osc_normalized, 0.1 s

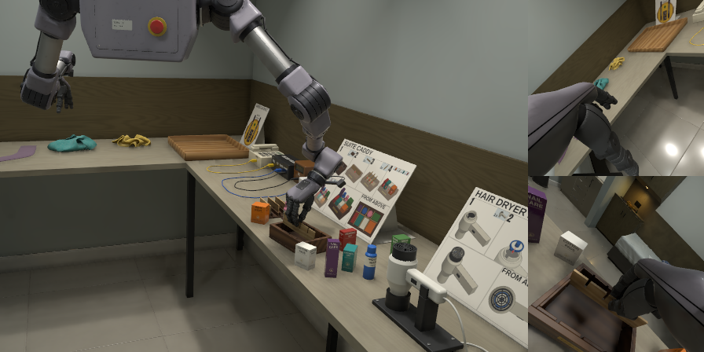R 93 -470 78, 0 10 -100, -55 83 8, 0, tips 15 42 124, 21 55 125, 5 55 125, -12 43 56, -28 40 51. L 593 425 327, 0 0 -100, -100 0 0, 96, tips 15 12 123, 26 -105 124, 5 -106 125, -16 -106 122, -40 -102 103. Base. Camera -1449 -273 668, 96 -5 -28, -4 -100 5

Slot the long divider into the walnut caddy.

[0.000, 0.000, -0.009, 0.000, 0.000, 0.000, 0.99, 0.000, 0.000, 0.000, 0.000, 0.000, 0.000, 0.000, 0.000, 0.000, 0.000, 0.000, 0.000, 0.000, 0.000, 0.000, 0.000, 0.000, 0.000, 0.000, 0.000, 0.000, -1.00, 0.000, 0.000, 0.000, 0.000, 0.000, 0.000, 0.000, 0.000, 0.000, 0.000, 0.000, 0.000, 0.000, 0.000, 0.000, 0.000, 0.000, 0.000]
